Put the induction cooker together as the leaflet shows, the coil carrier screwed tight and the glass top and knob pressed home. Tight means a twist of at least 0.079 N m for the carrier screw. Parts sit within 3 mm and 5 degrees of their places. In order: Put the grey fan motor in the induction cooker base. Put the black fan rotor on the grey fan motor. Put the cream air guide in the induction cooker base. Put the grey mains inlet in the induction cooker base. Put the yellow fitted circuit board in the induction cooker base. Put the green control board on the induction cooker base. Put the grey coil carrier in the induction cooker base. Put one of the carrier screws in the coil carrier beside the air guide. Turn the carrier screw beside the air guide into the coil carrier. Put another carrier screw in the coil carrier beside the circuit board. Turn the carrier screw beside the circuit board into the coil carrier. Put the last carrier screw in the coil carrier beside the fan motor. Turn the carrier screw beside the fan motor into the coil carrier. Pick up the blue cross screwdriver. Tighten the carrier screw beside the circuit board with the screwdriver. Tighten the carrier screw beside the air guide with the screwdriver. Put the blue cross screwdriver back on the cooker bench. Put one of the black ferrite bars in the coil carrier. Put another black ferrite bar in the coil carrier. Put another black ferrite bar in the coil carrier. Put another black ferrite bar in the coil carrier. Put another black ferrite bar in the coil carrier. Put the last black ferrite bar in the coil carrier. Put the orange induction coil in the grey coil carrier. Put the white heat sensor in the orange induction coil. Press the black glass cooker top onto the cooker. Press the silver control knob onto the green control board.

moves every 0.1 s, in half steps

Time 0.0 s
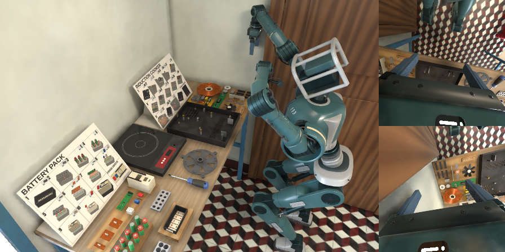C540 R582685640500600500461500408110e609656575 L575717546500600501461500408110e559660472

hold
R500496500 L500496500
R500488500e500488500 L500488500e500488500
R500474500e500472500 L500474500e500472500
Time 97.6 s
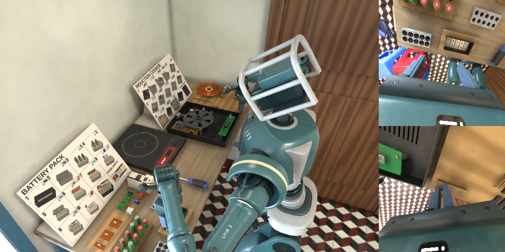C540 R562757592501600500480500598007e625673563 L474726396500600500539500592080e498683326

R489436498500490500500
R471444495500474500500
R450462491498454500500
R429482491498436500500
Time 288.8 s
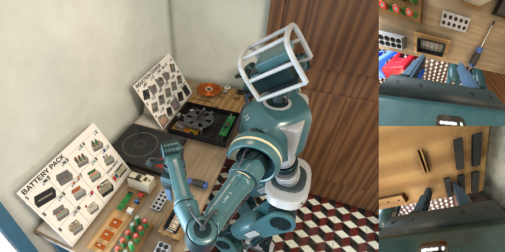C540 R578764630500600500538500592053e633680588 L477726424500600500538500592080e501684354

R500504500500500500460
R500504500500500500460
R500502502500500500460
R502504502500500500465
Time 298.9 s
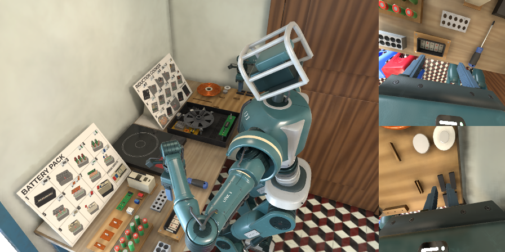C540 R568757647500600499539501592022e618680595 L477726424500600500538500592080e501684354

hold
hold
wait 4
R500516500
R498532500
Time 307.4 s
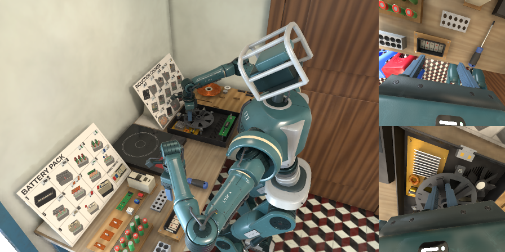C540 R488752569501600500487500599019e558684593 L476726424500600500538500592080e501684354

R521458516500504500500
R540460531500506498500
R561476546500510498500
R578492557500512498500
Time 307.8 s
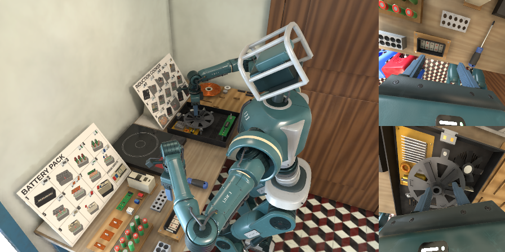C540 R498745577501600500493500600052e568681596 L476726424500600500538500592080e501684354

R585500562500514498500
R587502563499514496500
R589502563499514496500
R589502563500514498500
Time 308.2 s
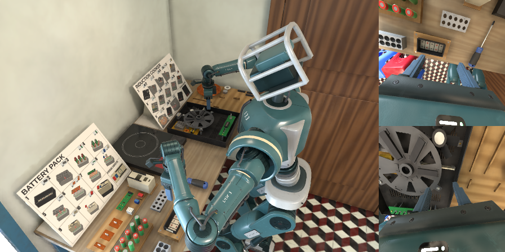C540 R518745591503600499504500600052e588681600 L477726424500600500538500592080e501684354

R587500563500514498500
R587500565499514496500
R587500565499514496500
R587500563501514496500
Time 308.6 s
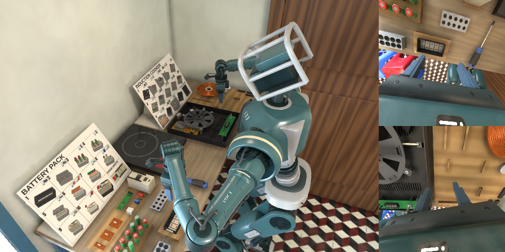C540 R537745606505600499515501599052e607680598 L477726424500600500538500592080e501684354

R587500563501514496500
R587500565500514498500
R587500563500514498500
R587500563500516498500
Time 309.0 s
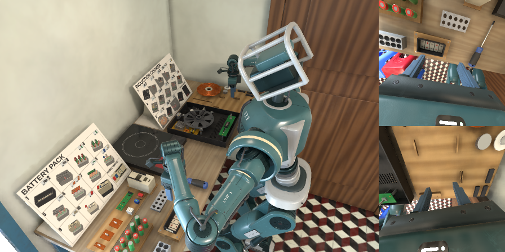C540 R556745620506600498525501597052e621679594 L477726424500600500538500592080e501684354

R587500565499516496500
R585502564499514496500
R582506560500512498500e528504485 Le502500500
R575512553500512498500
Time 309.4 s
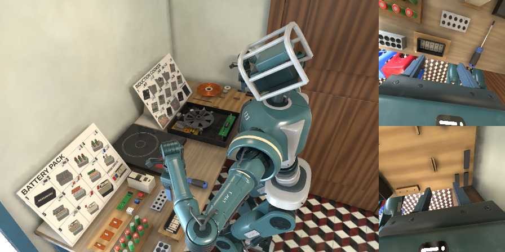C540 R574746633507600496536501593052e628679590 L477726424500600500538500592080e501684354

R554532537
R534550520502504498500
R516548509
R506534501
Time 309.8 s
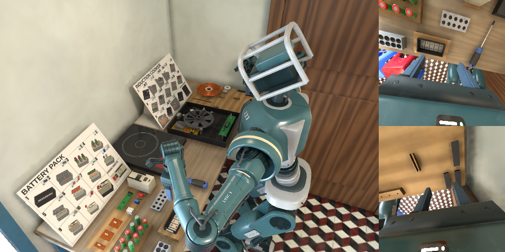C540 R580755637508600496538500592052e629679590 L477726424500600500538500592080e501684354

R502518498
hold
hold
hold
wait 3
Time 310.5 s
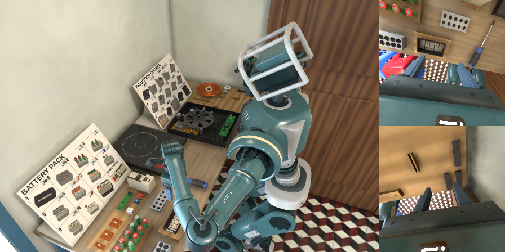C540 R581757637508600496538500592052e629679590 L477726424500600500538500592080e501684354

R500516502
R500532502
R502536502
R502530500
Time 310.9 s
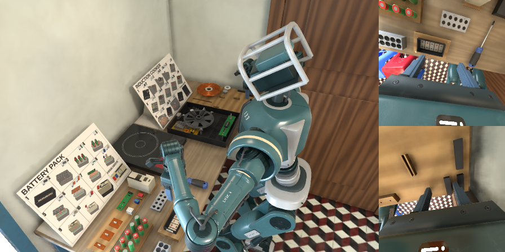C540 R581763637508600496538500592052e627679591 L477726424500600500538500592080e501684354

R502516500
hold
hold
R500502500500502500460
R500502500500502500460
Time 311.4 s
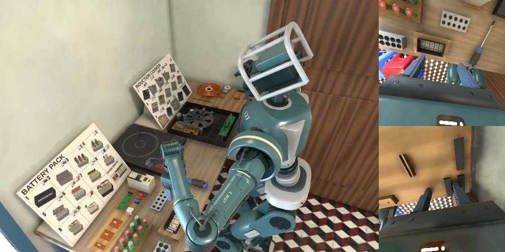C540 R581764637508600496539501592048e626679591 L477726424500600500538500592080e501684354

R500502500500500500460
R500502500500500500461
hold
hold
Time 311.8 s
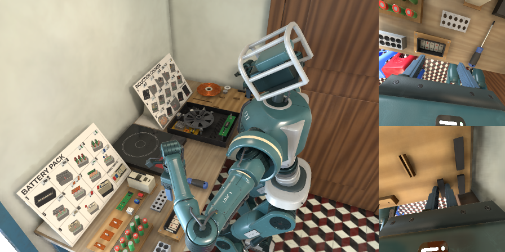C540 R581764637508600496539501592014e627679591 L477726424500600500538500592080e501684354

hold
hold
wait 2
R498484500
R496466503
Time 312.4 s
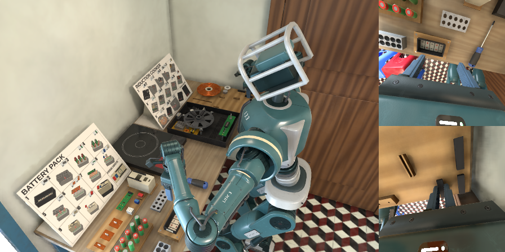C540 R581763637508600496539501592013e627679591 L477726424500600500538500592080e501684354

R496446503
R494434501500498500500
R484434491498492500500
R470444479498486500500
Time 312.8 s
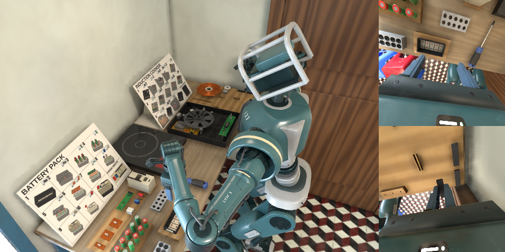C540 R579750637508600496537501593013e630678590 L477726424500600500538500592080e501684354

R454464460498478500500e498504502
R439486444498470502500e493506507
R431496437498464502500e485504509
R429500436498462502500
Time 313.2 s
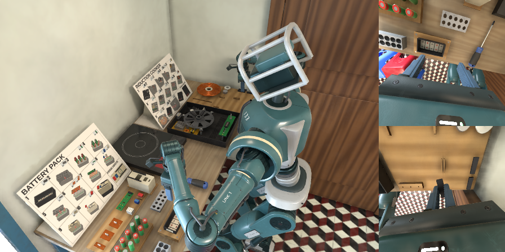C540 R567745626507600497516502599013e628679591 L477726424500600500538500592080e501684354

R429500436498462502500
R429500436496464503500
R429500436496464503500
R429500434496462503500
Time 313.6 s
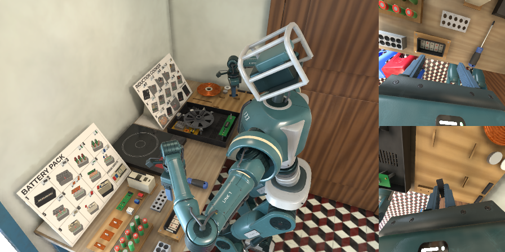C540 R551745612507600498488503599013e620679594 L477726424500600500538500592080e501684354

R431500436496462503500
R431500436496464501500e443500521
R429500436496464501500e435498520
R429500436498464502500e432498515
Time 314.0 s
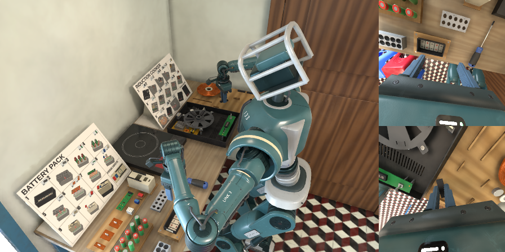C540 R536745597507600497460505591013e607680598 L477726424500600500538500592080e501684354

R431500436498464502500e429502511
R431500436496462501500e424502508
R429500436496462501500e421502504
R429500436496464501500e416502499
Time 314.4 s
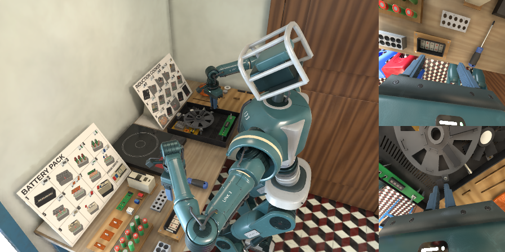C540 R521745583507600497436507576013e590680600 L477726424500600500538500592080e501684354

R429500436496464501500e413500494
R429498438496464501500
R431498437498464500500
R433502437498464500500
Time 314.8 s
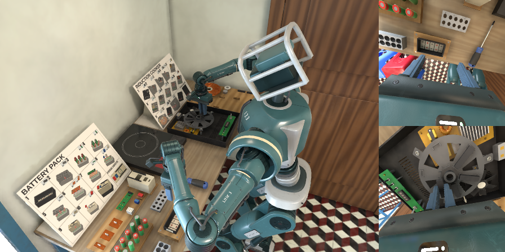C540 R506745569508600496417509556013e571680598 L477726424500600500538500592080e501684354

R443514444496468501500
R455526455496474501500
R475532474498484500500
R490530488
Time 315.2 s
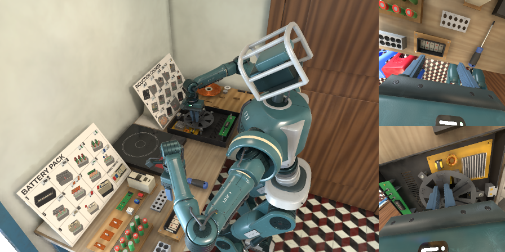C540 R496750559509600496408510538013e559683593 L476726424500600500538500592080e501684354

R497518496
hold
hold
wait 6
R502502502502498502500
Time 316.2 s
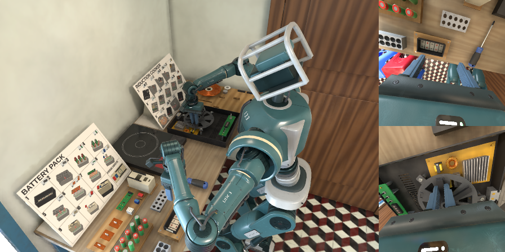C540 R495752559509600496408509538013e558684593 L477726424500600500538500592080e501684354

R502504502
R502504502
hold
R503502504
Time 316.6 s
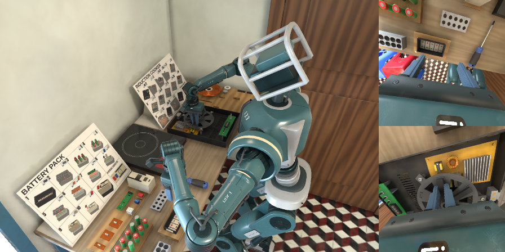C540 R496753559508600497408509537013e559685593 L477726424500600500538500592080e501684354

hold
R501500504502500500500
R500502502506500497500
R500502502509500496500
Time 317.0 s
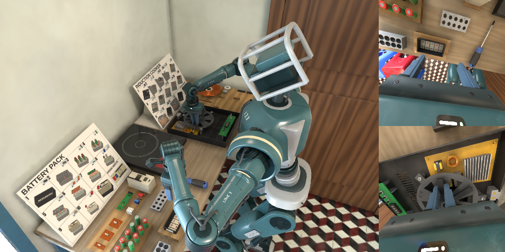C540 R496753559509600500408509538013e558684593 L477726424500600500538500592080e501684354

R500502502511500496500
R498502502509500496500
hold
R496500501502500502500
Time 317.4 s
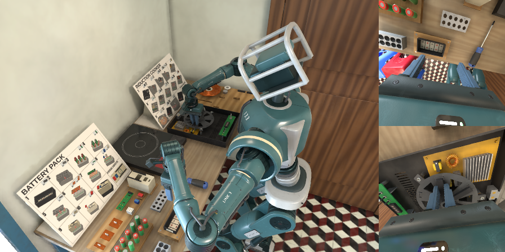C540 R496753559511599505408509538013e556684591 L477726424500600500538500592080e501684354

R496500501503500504500
R498502500503500508500
R500502500504500511500
R500504500504500509500
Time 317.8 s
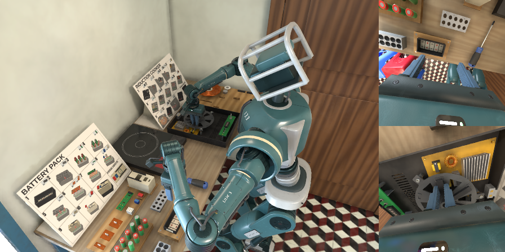C540 R496753560505600508408502538013e557684592 L477726424500600500538500592080e501684354

R500502500501500506500
hold
R500500498
hold
